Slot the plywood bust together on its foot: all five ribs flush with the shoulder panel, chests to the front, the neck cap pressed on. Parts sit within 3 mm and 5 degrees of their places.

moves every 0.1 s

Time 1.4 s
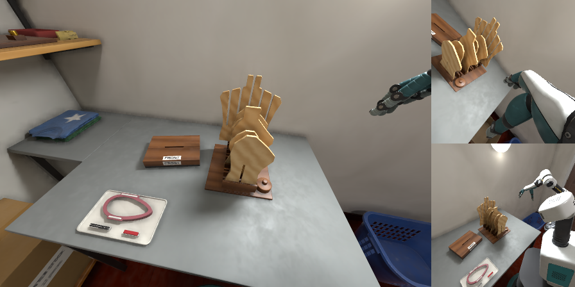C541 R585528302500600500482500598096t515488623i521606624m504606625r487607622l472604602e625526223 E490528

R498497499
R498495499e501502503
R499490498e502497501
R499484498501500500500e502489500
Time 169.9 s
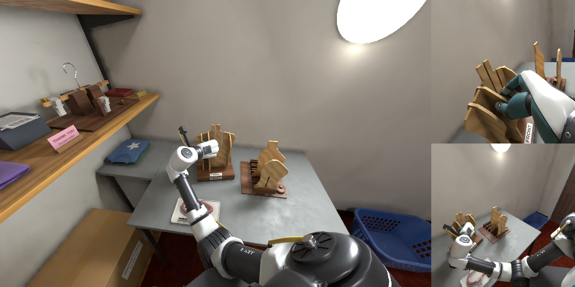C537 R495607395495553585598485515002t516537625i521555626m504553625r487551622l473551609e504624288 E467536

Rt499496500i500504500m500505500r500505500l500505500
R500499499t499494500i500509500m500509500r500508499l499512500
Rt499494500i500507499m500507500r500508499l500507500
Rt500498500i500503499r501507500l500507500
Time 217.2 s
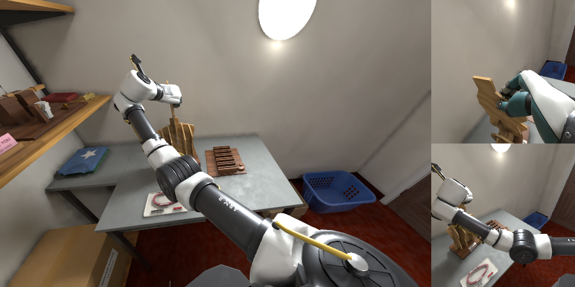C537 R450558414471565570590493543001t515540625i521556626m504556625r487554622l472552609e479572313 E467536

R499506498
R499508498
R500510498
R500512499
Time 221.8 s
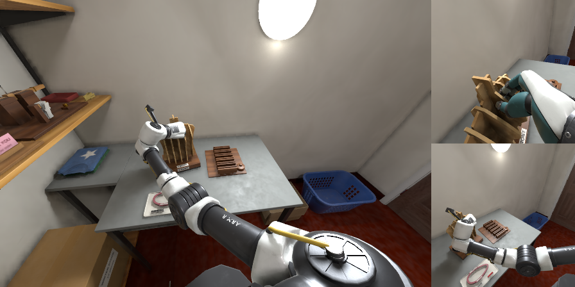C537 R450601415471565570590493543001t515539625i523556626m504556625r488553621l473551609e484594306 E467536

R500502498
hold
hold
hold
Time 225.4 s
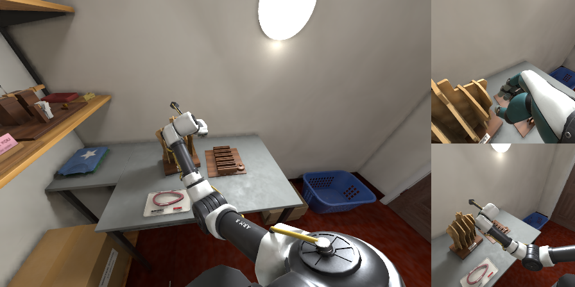C537 R475601410463583542569494572019t515530624i521563625m504564625r487564621l473566609e499607308 E467536

R533513505496491492500t500498500i500502500m500501500r500502500l499501500
R532515504496491492500t500499500
R532517503496491492500t500498500i500502500m500502500r500502500l500502500
R532518502496491492500t500499500
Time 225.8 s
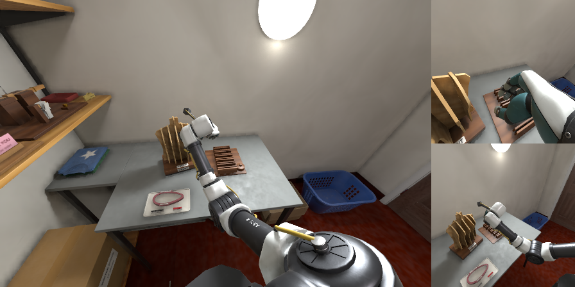C537 R489609412468589532558492581022t515528624i521565625m504565625r487566621l473568609e511611311 E467536

R534518502496491492500t500498500i500502500m500502500r500501500l500502500
R533518502496491492500t500499500r500501500
R532518502496490492500t500498500m500502500r500501500l500502500
R533520501497490492500t500499500m500501500r500501500l500501500
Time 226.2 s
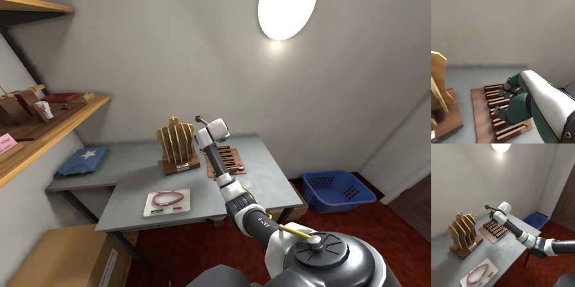C537 R501616412474593524547491588025t515527624i521567625m504567625r487567621l473569609e525614313 E467536

R534521500497490492500t500498500i500501500m500501500r500502500l500501500
R532520499497491492500t500499500
R532519500496491493500t500498500i500502500m500502500r500502500l500502500
R530519500496490493500
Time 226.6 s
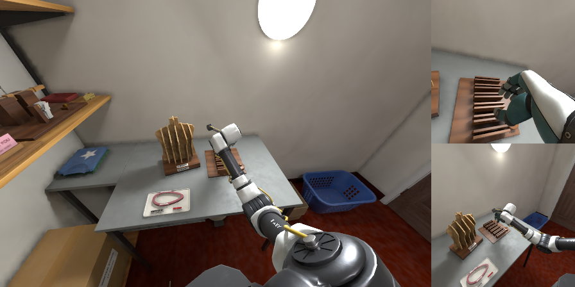C537 R516627413482597515532491594029t515525624i521568625m504569625r487569621l473571609e539616312 E467536

R530520499497490493500t500498500i500502500r500501500l500502500
R531521498497489493500
R531520497497489494500i500502500m500501500r500501500l500501500
R531521497497489494500t500499500r500501500
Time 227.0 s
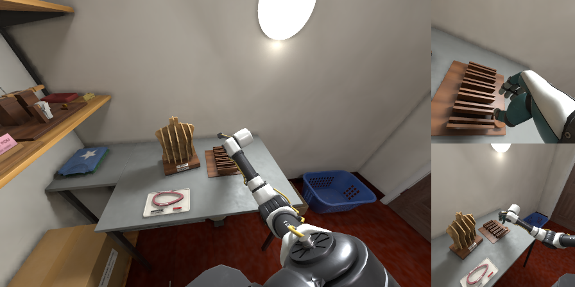C537 R529636412490599508515494599032t515524624i521570625m504570625r487570622l473573609e553615311 E467536

R530522497497488494500t500498500m500502500r500502500l500502500
R527521498497487494500
R522520499497487494500i500501500
R515518498497488495500m500501500r500501500
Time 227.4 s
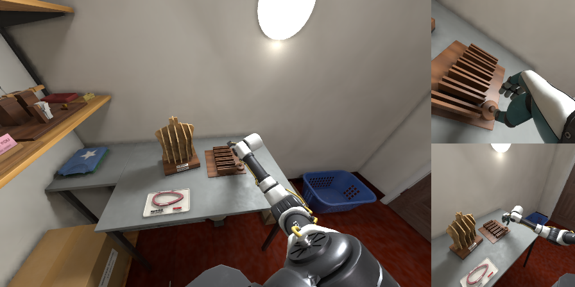C537 R540646412498600502497498600035t514522624i521571625m504572625r487572622l473574609e563613309 E467536

R508515497498490497500
R503511498499493498500
R501507499499495499500
R500503499
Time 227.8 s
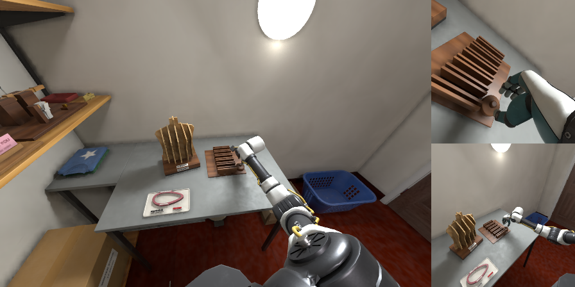C537 R542651411500600499487500599035t514522624i522572625m504572625r487573622l473574609e564612309 E467536

hold
hold
R499501498
R499504498
R498507498500500499500
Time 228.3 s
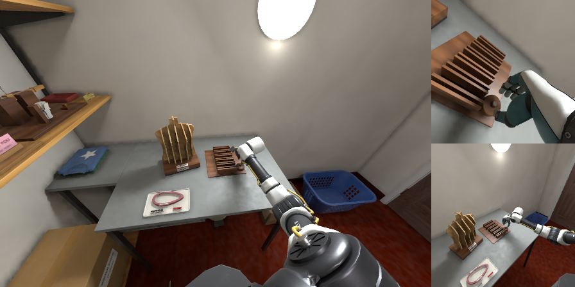C537 R542652411500600500487500599035t514522624i522572625m504572625r487573622l473574609e564613309 E467536

R498506499t501501500i499499500r500499500
R498506499t501500500m500499500
R499505499
R499503498
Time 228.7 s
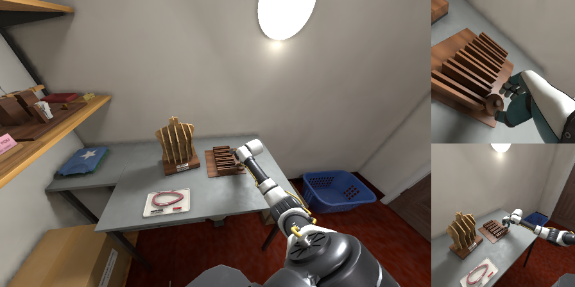C537 R541656411501600499487501599034t515522624i521571625m504571625r487572622l473574609e562614308 E467536

hold
hold
hold
R499501498
R499505498501500500500
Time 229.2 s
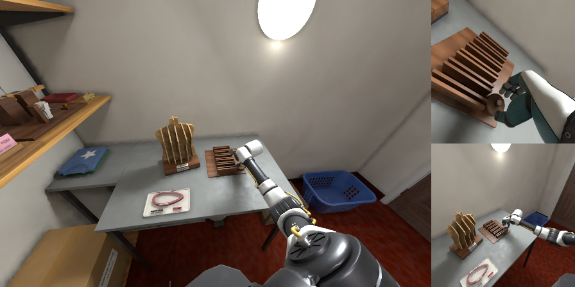C537 R541656411501600500487500599034t515522624i521571625m504571625r487572622l473574609e561614308 E467536

R499508498
R499508499
R500505499
hold
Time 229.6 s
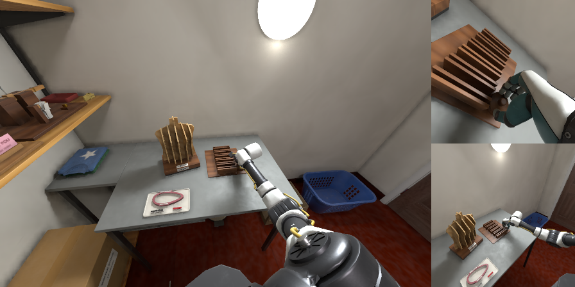C537 R541660411501600500487500599034t515522624i521571625m504571625r487572622l473574609e560615308 E467536

hold
Rt500505500i500494500m500495500r500494500l500494500
Rt500511500i500488500m500488500r500488500l500488500
Rt500511500i500488500m500488500r500488500l500488500
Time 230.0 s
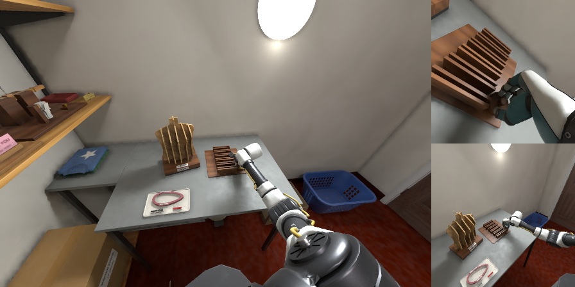C537 R541660411501600500487500599020t515529624i521563626m504564625r487564622l473566609e560615307 E467536

Rt500509500i500494500m500495500r500495500l500495500
Rt500503500i500497500m500496500r500497500l500496500
Rt500501499i500498499m500499499r500494500l500494500
Rt500507497i500494498m500496498
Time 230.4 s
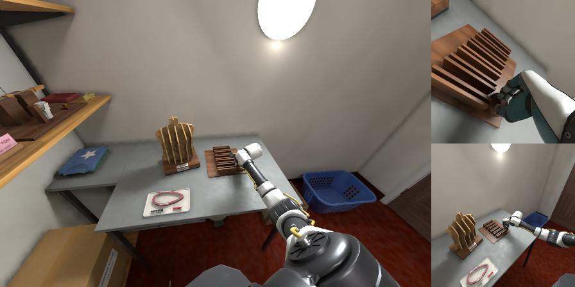C537 R541660411501600500487500599012t515532624i521558625m504560625r487557622l473559609e561615308 E467536

Rt501513495i500492497m500495498
Rt501512496i500494498m500496499
Rt500509498i500496499r500499500l500499500
Rt500508498
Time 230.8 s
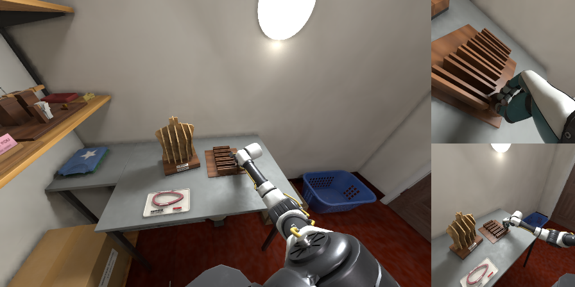C537 R541660411501600500487500599009t516535623i521556625m504560625r487554622l473556609e561615308 E467536

Ri500496499m500495498r500499500l500498500
Rt500509497i500495498m500494498r500499500
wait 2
Rt500507498i499498499m501496498
Rt500502499i500499500m500499499
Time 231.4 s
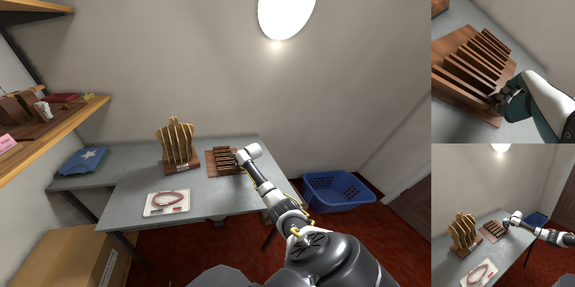C537 R541660411501600500487500599008t516535623i521554624m503560625r487553622l473555609e561615308 E467536

Rt500499500i500501500m500501500r500501500l500501500
Rt500497500i500503500m500503500r500504500l500504500
Rt500495500i500506500m500505500r500506500l500506500
Rt500493500i500511501m500507500r500510500l499512500
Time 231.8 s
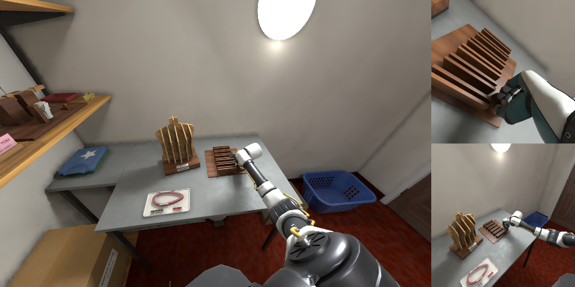C537 R541660411501600500487500599016t515530624i521559624m503564625r487557622l473559609e561615307 E467536

Rt500496501m500505500r500509500l499510500
Rt500498501m501502500r500509500l500508500
Rr500505500
R501498498l500502500
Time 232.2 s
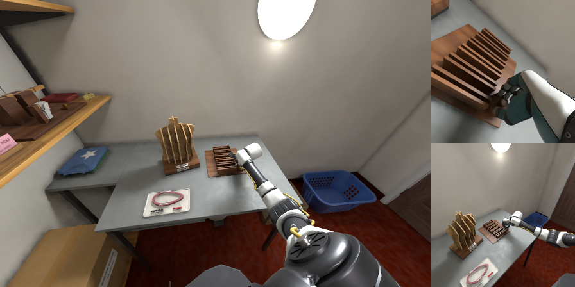C537 R541660411501600500487500599025t515527624i521566625m504567625r487567622l473569609e561615307 E467536

R503498498
hold
R501498499
hold
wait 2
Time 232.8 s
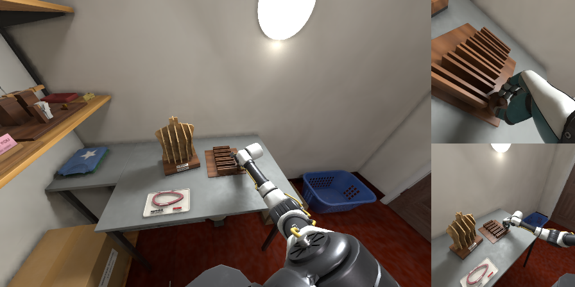C537 R542660411501600500487500599025t515527625i521566625m504567625r487567622l473570609e561615307 E467536

hold
Rt500506500i500496500m500496500r500495500l500495500
hold
Ri500496500m500496500r500495500l500495500
Rt500504500i500495500m500495500r500495500l500495500
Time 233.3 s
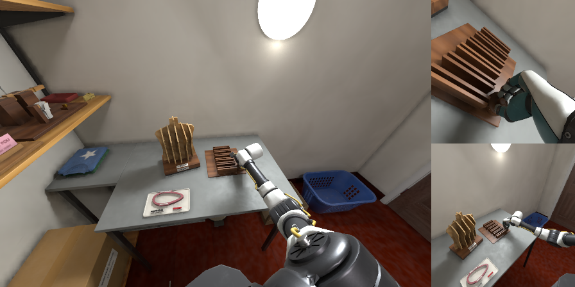C537 R542660411501600500487500599015t515532625i521562625m504563625r487562622l473564609e561615307 E467536

hold
Rt500503499i500499500m499500500r500496500l500496500
Rt500509497i499498499m500500499
Rt501515495i499495498m500498499
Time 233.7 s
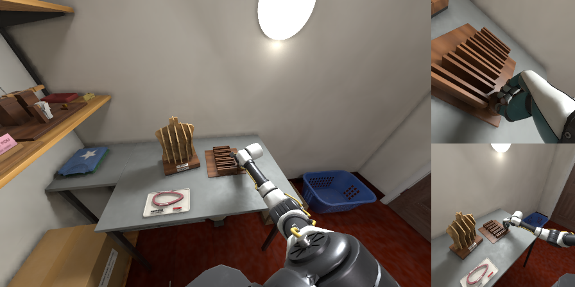C537 R542660411501600500487500599011t515535624i521560625m504562625r487558622l473560609e561615307 E467536

Rt501512496m500497499
Rt501509497i500494498m500496499r500499500l500499500
Rm500495498l500498500
Rr500499500
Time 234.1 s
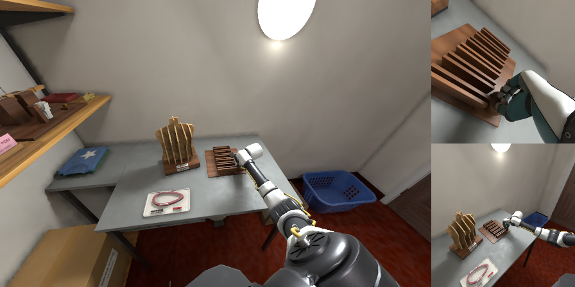C537 R542660411501600500487500599010t516536624i521560625m504562625r487557622l473558609e561615307 E467536

Rt500509497
hold
hold
R500499499
hold
